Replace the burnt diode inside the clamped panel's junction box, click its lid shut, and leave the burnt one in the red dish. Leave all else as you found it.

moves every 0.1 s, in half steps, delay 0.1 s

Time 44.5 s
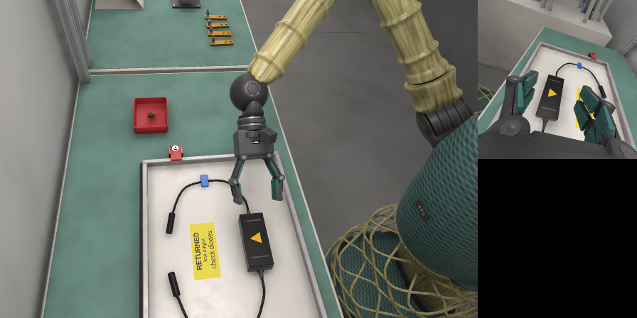C551 R526668358513559420401500483076e589585489

done
